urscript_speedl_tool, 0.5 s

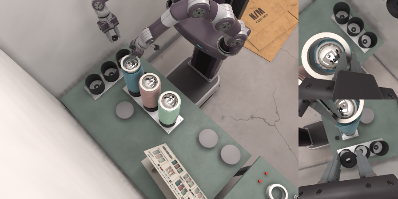R -232 1128 779, 19 95 -24, -78 0 -63, 39. L -140 1185 702, -45 89 7, 17 1 99, 11. Base. Camera 1574, -4 94 35, 100 4 0

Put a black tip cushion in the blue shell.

speedl(in_tool([0.000, 0.000, 0.000, 0.00, 0.00, 0.00]), a=5) # right
rq_move(177) # right
speedl(in_tool([-0.006, 0.000, 0.016, 0.00, 0.00, 0.00]), a=5) # left
rq_move(255) # left
set_base([0.000, 0.000, 0.000])
